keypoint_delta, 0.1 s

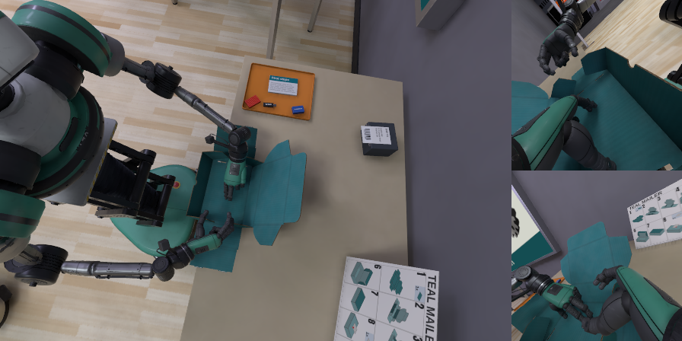R -82 854 136, 21 40 89, 98 -15 -16, 62, tips 15 8 125, 24 86 125, 7 85 125, -10 40 66, -22 38 60. L -43 961 279, 1 100 -3, 17 3 98, 96, tips 15 11 122, 24 -106 124, 6 -106 125, -10 -40 66, -21 -39 60. Base. Camera 1756, 5 94 33, 100 -5 0

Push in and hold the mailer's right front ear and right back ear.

R501505499496497503505496502t500499500i500501500m500501500r500501500l500500500 L500511499497498498501504515t500496501i500500500m498504502r500500500l500500500 B500500500
